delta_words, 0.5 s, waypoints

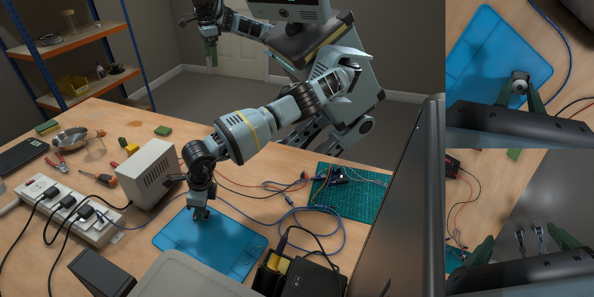R -79 348 1001, 0 100 0, -26 0 97, 110. L -126 618 495, -12 99 2, 15 0 99, 29. Camera 649, -6 62 78, 99 10 0

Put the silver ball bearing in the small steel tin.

L down 1 open 15
